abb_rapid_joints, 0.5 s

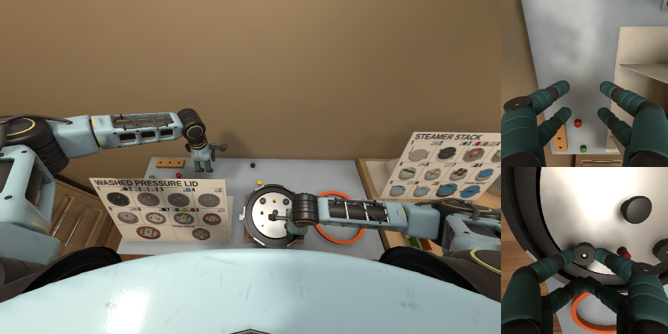R joints 34 51 -89 130 35 -86 87, 234 -157 87, -1 -9 -100, 100 -8 0, 19, tips 18 -17 130, 19 18 131, -19 5 126, -19 -5 125. L joints 81 42 -107 98 79 -69 58, 459 170 156, 0 0 -100, -100 3 0, 34, tips 18 25 131, 19 -25 131, -19 -25 131, -19 25 131. Torso joints 907. Base. Head 0 60. Camera 120 0 730, 49 0 -87, 0 -100 0
T_ROB_R: MoveAbsJ [34.0,51.1,-88.5,130.0,35.2,-86.4,87.2], vmax, fine, tool0;
T_ROB_R: g_MoveTo 18.9;
T_ROB_R: Set_thumb [17.9,-17.3,130.1];
T_ROB_R: Set_index [18.6,17.9,130.6];
T_ROB_R: Set_middle [-18.6,5.1,125.6];
T_ROB_R: Set_ring [-18.6,-4.7,125.4];
T_ROB_L: MoveAbsJ [81.0,41.5,-106.6,97.9,79.3,-68.8,57.7], vmax, fine, tool0;
T_ROB_L: g_MoveTo 34.1;
T_ROB_L: Set_thumb [18.3,25.3,130.9];
T_ROB_L: Set_index [18.6,-25.0,131.2];
T_ROB_L: Set_middle [-18.6,-24.5,130.8];
T_ROB_L: Set_ring [-18.6,24.7,130.9];
Set_torso [907.3];
Set_base [0.0,0.0,0.0];
Set_head [0.0,60.3];

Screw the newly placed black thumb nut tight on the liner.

T_ROB_R: MoveAbsJ [33.2,50.9,-87.8,129.9,34.9,-86.7,88.1], vmax, fine, tool0;
T_ROB_R: g_MoveTo 4.0;
T_ROB_R: Set_thumb [18.3,11.8,115.1];
T_ROB_R: Set_index [18.6,-24.0,103.7];
T_ROB_R: Set_middle [-18.6,-21.8,106.7];
T_ROB_R: Set_ring [-18.6,22.2,106.6];
T_ROB_L: MoveAbsJ [81.0,41.5,-106.6,97.8,79.3,-68.8,57.7], vmax, fine, tool0;
T_ROB_L: g_MoveTo 33.9;
T_ROB_L: Set_thumb [18.3,26.0,131.0];
T_ROB_L: Set_index [18.6,-24.9,131.3];
T_ROB_L: Set_middle [-18.6,-24.2,131.2];
T_ROB_L: Set_ring [-18.6,24.5,131.0];
Set_base [0.2,0.2,0.0];
